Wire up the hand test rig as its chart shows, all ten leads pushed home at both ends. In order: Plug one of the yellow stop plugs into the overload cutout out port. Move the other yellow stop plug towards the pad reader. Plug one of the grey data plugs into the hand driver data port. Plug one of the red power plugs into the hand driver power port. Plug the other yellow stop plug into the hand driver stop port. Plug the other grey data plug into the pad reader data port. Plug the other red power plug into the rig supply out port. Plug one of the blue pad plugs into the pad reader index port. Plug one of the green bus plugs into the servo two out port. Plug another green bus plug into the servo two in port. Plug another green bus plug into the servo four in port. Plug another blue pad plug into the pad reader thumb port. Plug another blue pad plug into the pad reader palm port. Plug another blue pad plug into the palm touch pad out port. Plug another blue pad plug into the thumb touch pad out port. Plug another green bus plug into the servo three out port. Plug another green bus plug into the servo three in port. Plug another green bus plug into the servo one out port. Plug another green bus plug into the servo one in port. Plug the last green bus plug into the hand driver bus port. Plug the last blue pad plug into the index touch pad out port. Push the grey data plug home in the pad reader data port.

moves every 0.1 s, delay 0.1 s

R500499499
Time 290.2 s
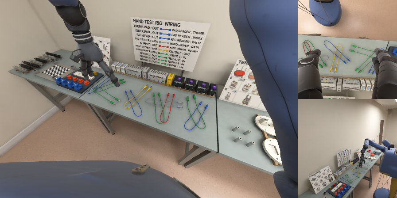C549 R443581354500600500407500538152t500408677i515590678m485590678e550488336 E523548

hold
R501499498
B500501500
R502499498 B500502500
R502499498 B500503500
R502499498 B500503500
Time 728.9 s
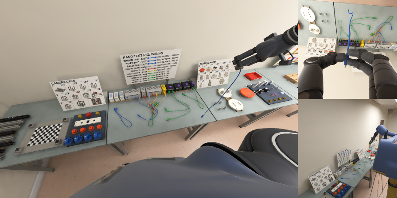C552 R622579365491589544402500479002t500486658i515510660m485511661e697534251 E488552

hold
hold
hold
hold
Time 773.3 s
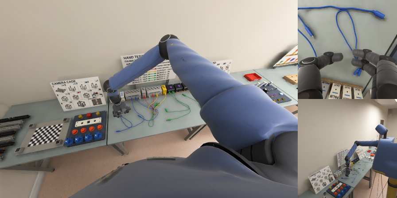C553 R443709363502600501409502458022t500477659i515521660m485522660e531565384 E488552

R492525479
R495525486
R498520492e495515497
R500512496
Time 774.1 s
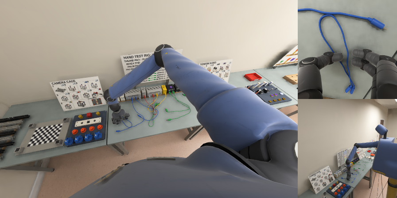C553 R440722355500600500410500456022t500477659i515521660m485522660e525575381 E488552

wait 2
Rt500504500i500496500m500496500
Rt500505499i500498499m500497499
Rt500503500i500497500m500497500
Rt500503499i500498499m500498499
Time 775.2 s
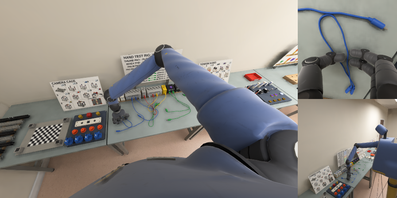C553 R440722355500600500410500456008t500485656i515515658m485515659e525575381 E488552

Rt500499501i500500501m500500501
Rt500503499i500497499m500497499
Rt500498502i500501502m500501502
Rm500501501
Ri500501501
hold
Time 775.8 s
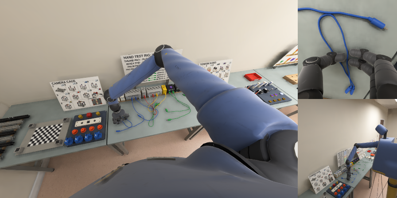C553 R440722355500600500410500456008t500484659i515514660m485514660e525576381 E488552

hold
R499500499
Rt500505500i500496500m500496500
Ri500495500m500495500
R500499499t500505500i500495500m500495500
Rt500504500i500495500m500495500
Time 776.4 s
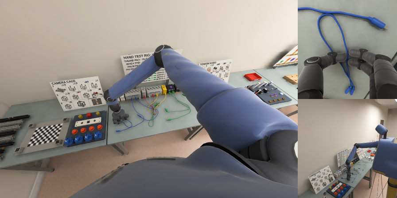C553 R440722355500600500410500456001t500487659i515511660m485511660e525576381 E488552

Rt500501499i500499499m500499499
R499500499t500502498i500498499m500498499
Rt500503498i500498499m500498499
hold
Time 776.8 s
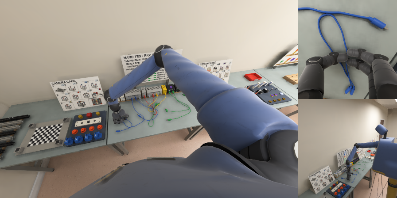C553 R440723355500600500410500456000t500490658i515508659m485508659e525576381 E488552

Rt500502499
hold
hold
R500499499
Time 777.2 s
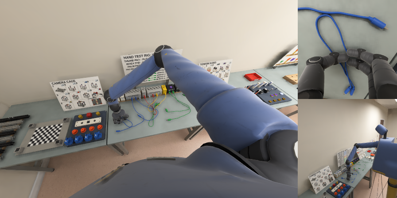C553 R440723355500600500410500456000t500491658i515507659m485508660e525576381 E488552

R501499498500501500500
R502499496
R503499495500501500500
R503499494500502500500
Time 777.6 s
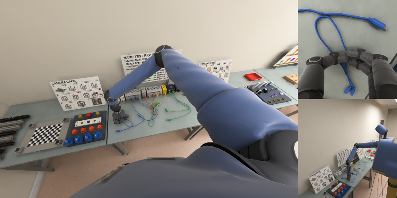C553 R440723354500600500410500457000t500491658i515507659m485508660e526576381 E488552

R502499494500502500500
R502499494500502500500
R503499494500502500500
R503499495500502500500
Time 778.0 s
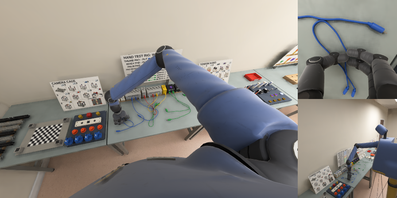C553 R442723352500600500408500460000t500491658i515507659m485508660e527577382 E488552

R502499495500502500500
R502499494
R502499494501502500500
R503499495
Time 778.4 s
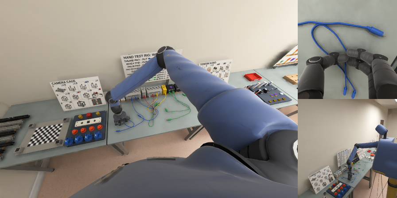C553 R443723350500600500407500462000t500491658i515507659m485508660e529578382 E488552

R503499495500502500500
R503499494
R503499494500502500500
R502499495500502500500
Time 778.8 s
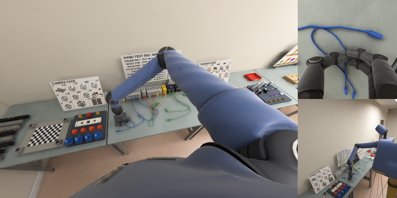C553 R445723348500600500406500465000t500491658i515507659m485508660e530578382 E488552

R502499495500502500500
R503499494500502499500
R503499494500502499500
R503499494500502500500
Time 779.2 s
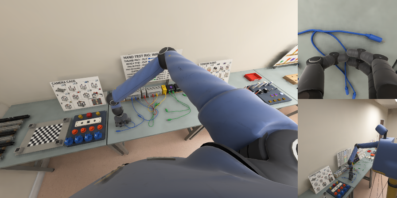C553 R446723347500600500405500468000t500491658i515507659m485508660e530579382 E488552

R503499495500502500500e502499501
R503499494500502500500
R502499494
R503499494500502500500
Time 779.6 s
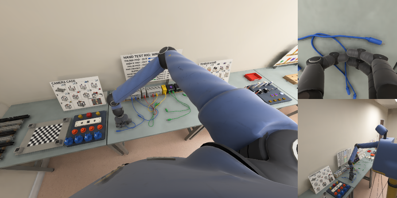C553 R448722344500600500404500471000t500491658i515507659m485508660e531579382 E488552

R503499494
R502499495500502500500
R502499496
R502499496
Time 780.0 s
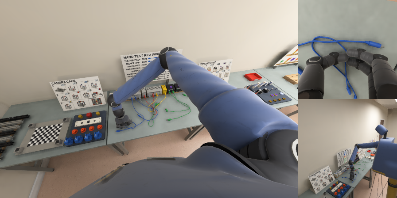C553 R449722343500600500404500473000t500491658i515507659m485508660e532579382 E488552

hold
Rm500498499
hold
hold
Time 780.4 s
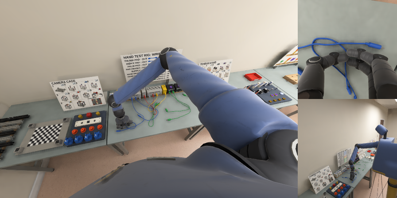C553 R450722342500600500404500474000t500491658i515507659m485508660e533580382 E488552

hold
hold
hold
Rt500500499i500501500m500500499
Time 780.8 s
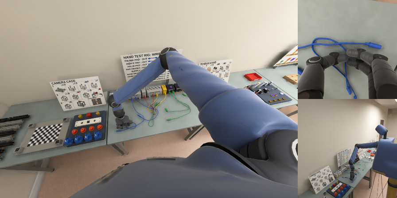C553 R450722342500600500404500474000t500491658i515507659m485508660e533580382 E488552

Rt500495500i500505500m500505500
Rt500492501i500509501m500508501
Rt500492501i500508501m500508501
hold
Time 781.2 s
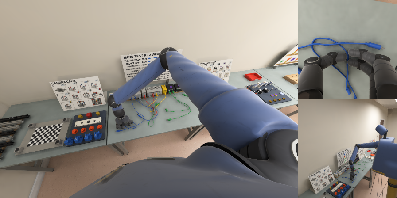C553 R450722342500600500404500474005t500485658i515513660m485513660e533580382 E488552

hold
Ri500501500
Rt500498500i500502500m500502500
Rt500496501i500504500m500504500
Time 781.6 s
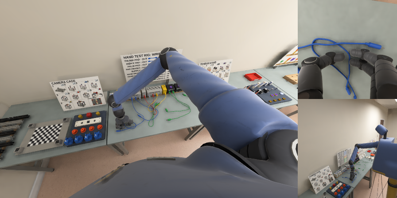C553 R450722342500600500404500474012t500482658i515516660m485516660e533580382 E488552

R500497499i500504500
R500494499t500497500
R499491500
R499492501
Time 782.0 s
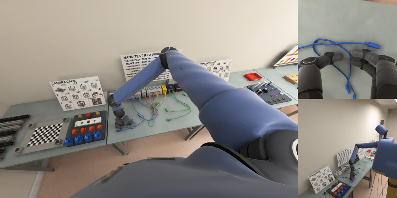C553 R450721342500600500404500474019t500478659i515520660m485520660e533579383 E488552

hold
hold
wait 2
R497496500
R495491503t500501500i500499500m500499500
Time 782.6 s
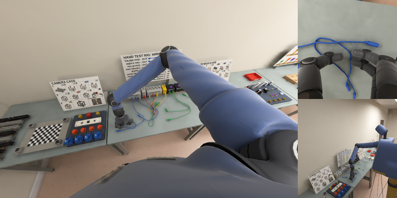C553 R450719342500600500404500474020t500478658i515520660m485520660e533578383 E488552

R493484507
R490480512e496484501
R484483518500499500500t500501500
R479489524500497500500
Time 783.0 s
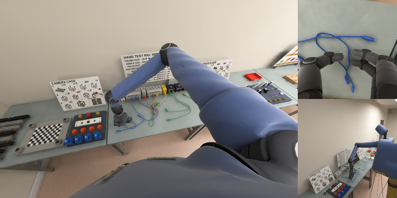C553 R447714346500600500404500474019t500478658i515520660m485519660e532573383 E488552

R477495528500495499500
R476497530500495499500e484494497
R476498530501495500500
R476497530501495500500
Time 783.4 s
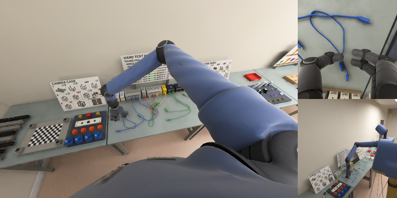C553 R437712358501600500405500468018t500479658i515519660m485519660e526570382 E488552

R477497531501495500500
R477497531500496501500e482496495
R477498530500496501500
R478499529501496500500
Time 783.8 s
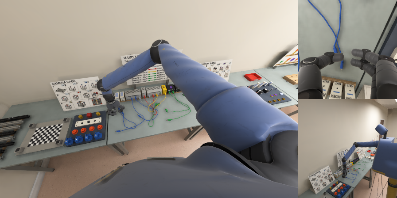C553 R426712374500600499408500461018t500479658i515519660m485519660e517569380 E488552

R484508521
R490514514501499500500
R495515505
R498510500501500501500
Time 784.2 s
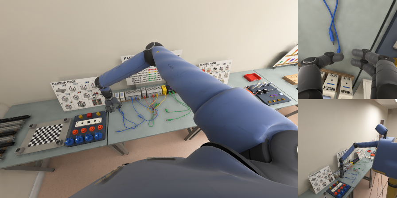C553 R420715382501600499410501457018t500479658i515519660m485519660e512572377 E488552

hold
R500500498
hold
hold
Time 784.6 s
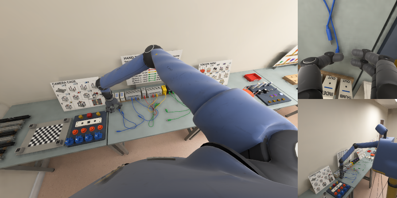C553 R420718382500600500410500457018t500479658i515519660m485519660e511574377 E488552

hold
R501499500
R503499500
R505498500
R508498501500499500500
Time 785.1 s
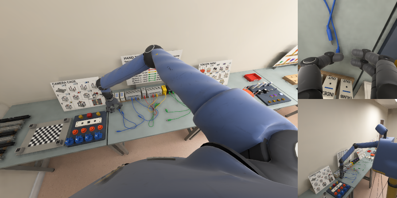C553 R420718383500600500410500457018t500479658i515519660m485519660e512574377 E488552

R511498501
R512498501500499500500
R511499501
R509499501500499500500
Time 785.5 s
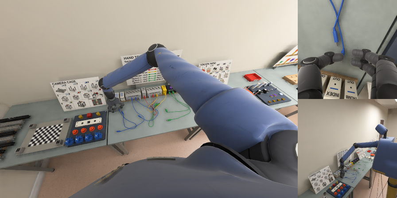C553 R425718383500600500410500456018t500479658i515519660m485519660e516573379 E488552

R506499500
R503499499
hold
R500499499
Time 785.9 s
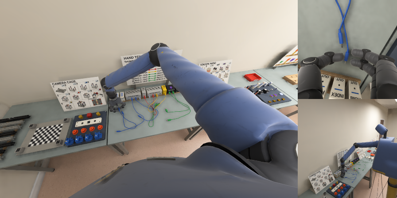C553 R428718384500600500410500455018t500479658i515519660m485519660e519573380 E488552

hold
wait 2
R499501500
R499503500
R499504499
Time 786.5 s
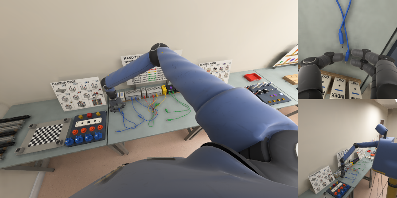C553 R428719384500600500410500456018t500479658i515519660m485519660e519573380 E488552

R499504499
R499504499
R499505499
R500505499
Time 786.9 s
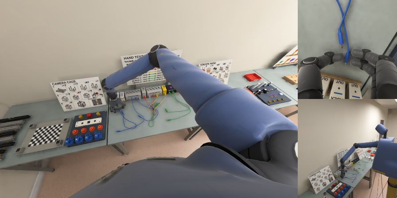C553 R428721384500600500410500456018t500479658i515519660m485519660e518575379 E488552

R500504499
R500503499
R499502499
R499501499
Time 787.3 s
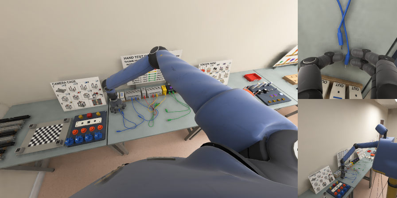C553 R428723384500600500410500455018t500479658i515519660m485519660e518577379 E488552

R499501499
R499501499
R499501499e494500498
R500499499e498502499
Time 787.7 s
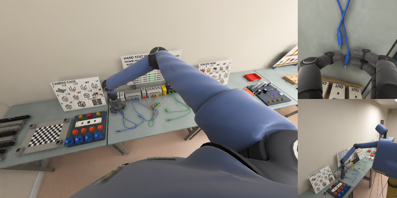C553 R428724384500600500410500455017t500479658i515519660m485519660e518577379 E488552

hold
R500499499
hold
hold
Rm500501500
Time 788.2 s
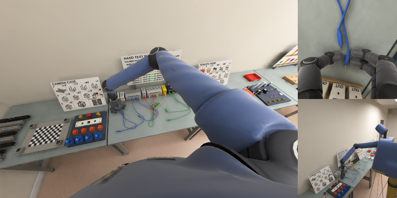C553 R428724384500600500410500455017t500479658i515519660m485519660e518578379 E488552

hold
R499499498500500499500
R500500498t500505500i500495500m500495500
R500500498
Ri500495500m500495500
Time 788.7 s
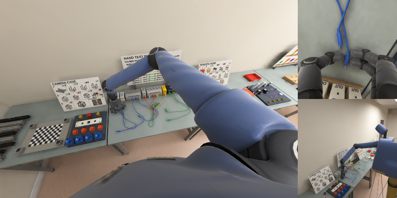C553 R428724384500600500410500455013t500482658i515517660m485517660e517578379 E488552

Rt500503500i500495500m500495500
R500500499t500503500i500495500m500495500
Rt500499500i500495500m500495500
Rt500501499i500499499m500499499
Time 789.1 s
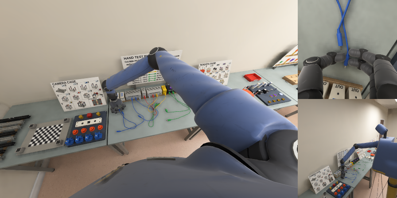C553 R428724384500600500410500455005t500484659i515512660m485512660e517578379 E488552

Rt500505497i500496498m500496498
Rt500509496i500495497m500495497
hold
hold
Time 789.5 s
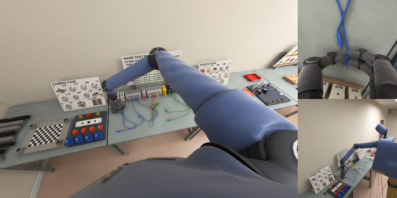C553 R428724384501600500410500455003t500486658i515511660m485512660e517578379 E488552

Rt500505497i500495498m500495498
Rt500503499i500497499m500497499
Rt500502499i500498499m500498499
hold
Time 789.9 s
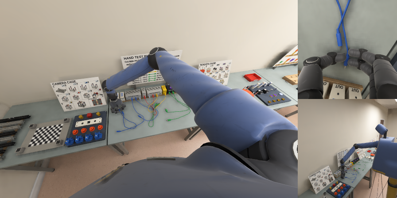C553 R428724384501600500410500455004t500485658i515511660m485512660e517578379 E488552

hold
Rt500504498i500497499m500497499
R499499499
R499497499t500505497i500496498m500496498
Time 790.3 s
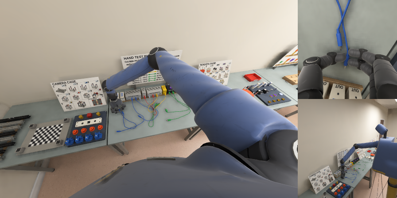C553 R428724384501600500410500455004t500485658i515511660m485512660e517578379 E488552

R499495499
R500494499t500503499i500497499m500497499
R500493499
R499491499
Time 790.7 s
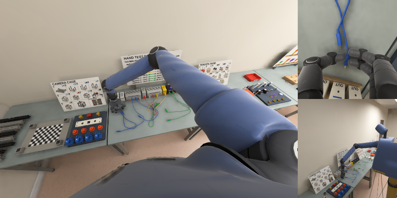C553 R428722384500600500410500456004t500485658i515511660m485512660e518576379 E488552

R499489499
R499487498
R500484498
R500482498t500504498i500496498m500496498
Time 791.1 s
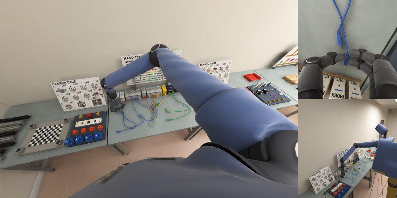C553 R428718384501600500410501455003t500486658i515511660m485512660e519574379 E488552

R500484499
R500491499t500505497
R500497499
hold
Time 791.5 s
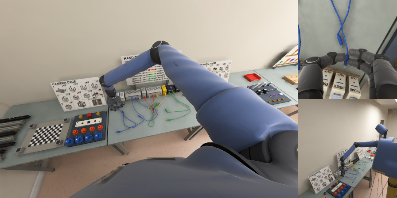C553 R428713384500600500410500455003t500486658i515511660m485511660e520570381 E488552

hold
hold
hold
R500495499
R502491500
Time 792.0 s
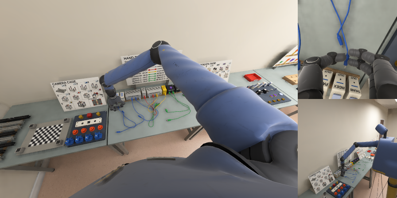C553 R428713384501600500410501455003t500486658i515511660m485512660e520570380 E488552

R504484501e505489503
R507478501
R511476502500501498500t500506497i500495498m500495498
R516479505500503495500
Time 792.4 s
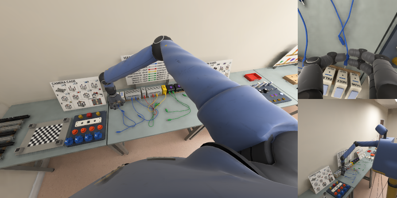C553 R430705385500600500410500455003t500486658i515511660m485512660e523564382 E488552

R522486507500504492500t500507496i500494497m500494497
R526491507499505490500t500508496m500493497e494492499
R527495509499506490500
R526500510500506490500
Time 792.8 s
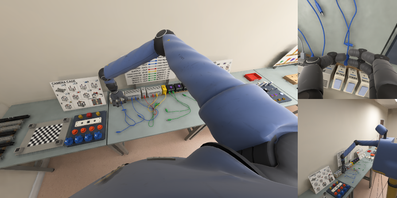C553 R440698388510599500409509461002t500486659i515510660m485511660e524557383 E488552

R522508511500504493500m500493496
R517519510
R509524513500500498500e494517497
R502525514
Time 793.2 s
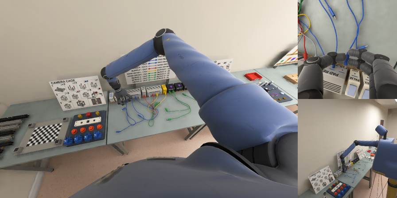C553 R450701393519598498408517466002t500486659i515510660m485511660e525559383 E488552

R496520515
R496515514501500500500
R497506513
R498502508
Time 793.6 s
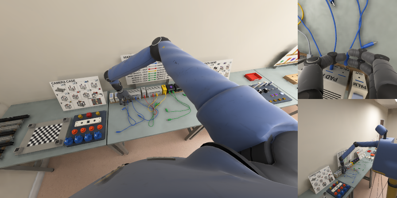C553 R450712400521598498408519466002t500486659i515510660m485511660e520566381 E488552

R499500503
R499499500
hold
hold
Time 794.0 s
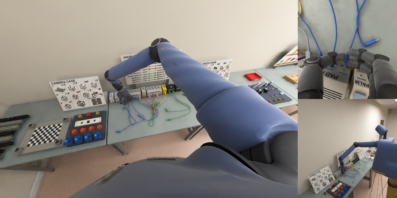C553 R450712402520598498408519466002t500486659i515510660m485511660e519567381 E488552

hold
R500499500
R501499501
R500499502
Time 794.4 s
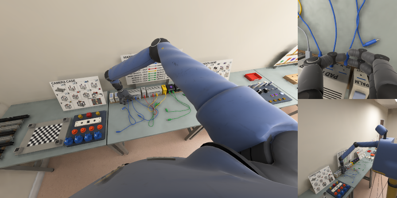C553 R450712403520598498408519466002t500486659i515510660m485511660e520567381 E488552

R499498502
R499498501
hold
hold
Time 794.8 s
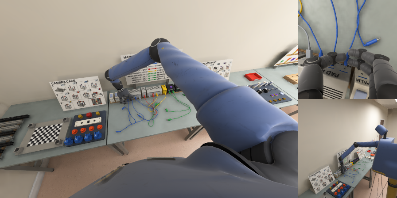C553 R450712404520598498408518466002t500486659i515510660m485511660e519567381 E488552

hold
R500498499
R500497499
hold
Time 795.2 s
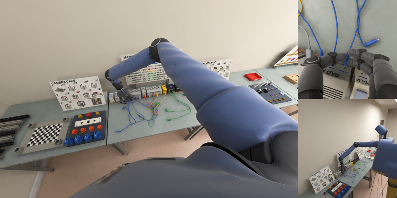C553 R450712404520598498408518466002t500486659i515510660m485511660e520567381 E488552

hold
hold
hold
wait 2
R499499500
